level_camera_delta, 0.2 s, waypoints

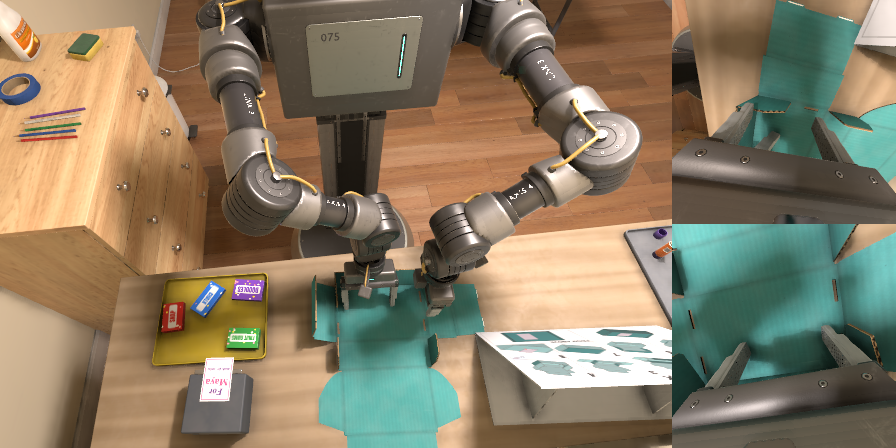R 53 918 303, 2 93 -36, -100 -1 -7, 100. L 185 860 304, 0 100 2, 3 2 -100, 82. Base. Camera 1775, -3 87 49, 100 3 0

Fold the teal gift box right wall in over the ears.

R497507500501499504499 L502511478498500500499 B500500500
